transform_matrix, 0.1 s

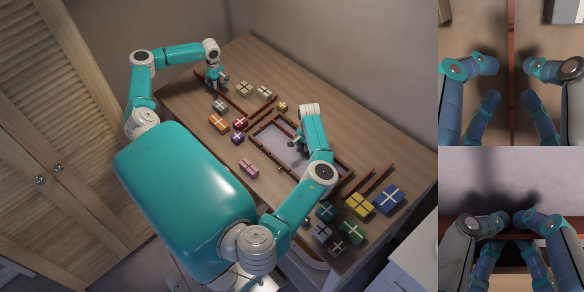R 535 -8 31, 0 0 -100, 71 70 0, 10, tips 0 -11 124, 11 0 124, 0 13 125, -13 0 124. L 481 484 65, 1 0 -100, -71 -71 -1, 34, tips 0 23 123, 23 0 123, 0 -24 123, -24 0 123. Base. Camera -121 -517 1261, 27 50 -82, 77 -62 -13
right matrix: -0.702 0.713 0.005 0.535 0.713 0.702 -0.004 -0.008 -0.006 0.001 -1.000 0.031; gripper: 0.010; thumb: 0.000 -0.011 0.124; index: 0.011 0.000 0.124; middle: 0.000 0.013 0.125; ring: -0.013 0.000 0.124
left matrix: 0.707 -0.707 0.005 0.481 -0.707 -0.707 0.002 0.484 0.003 -0.005 -1.000 0.065; gripper: 0.034; thumb: 0.000 0.023 0.123; index: 0.023 0.000 0.123; middle: 0.000 -0.024 0.123; ring: -0.024 0.000 0.123
base: 0.000 0.000 0.000

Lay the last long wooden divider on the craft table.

right matrix: -0.702 0.712 0.005 0.535 0.712 0.702 -0.003 -0.008 -0.005 0.001 -1.000 0.047; gripper: 0.000; thumb: 0.000 -0.002 0.119; index: 0.002 0.000 0.118; middle: 0.000 -0.003 0.117; ring: -0.002 0.000 0.118
left matrix: 0.708 -0.707 0.004 0.481 -0.707 -0.708 0.001 0.485 0.002 -0.004 -1.000 0.080; thumb: 0.000 0.024 0.122
